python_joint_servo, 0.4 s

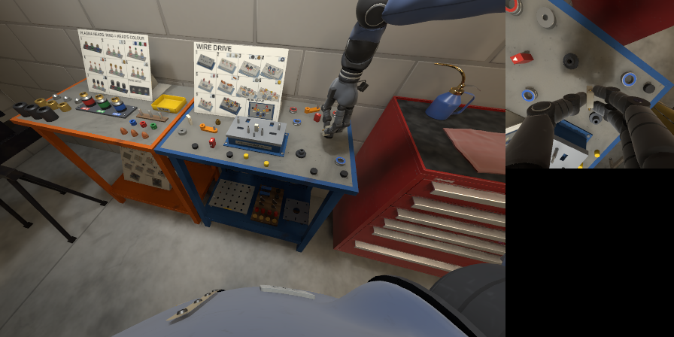R joints 131 49 -130 118 -72 19 -38, 669 -340 102, 0 0 -100, -98 -18 0, 6, tips 0 -15 176, 15 14 178, -15 15 178. Torso joints 606. Base. Camera 132 -13 536, 63 -4 -77, -7 -100 -1
arm.servo_j([2.290, 0.861, -2.268, 2.054, -1.259, 0.334, -0.662])
arm.gripper.move(0.006)
arm.move_thumb(0.000, -0.015, 0.176)
arm.move_index(0.015, 0.014, 0.178)
arm.move_middle(-0.015, 0.015, 0.178)
torso.move(0.606)
base.move(0.000, 0.000, 0.000)

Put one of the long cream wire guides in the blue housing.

arm.servo_j([2.274, 0.748, -2.173, 2.066, -1.223, 0.366, -0.282])
arm.gripper.move(0.000)
arm.move_thumb(0.000, 0.001, 0.169)
arm.move_index(0.015, 0.001, 0.172)
arm.move_middle(-0.015, 0.002, 0.173)
torso.move(0.605)
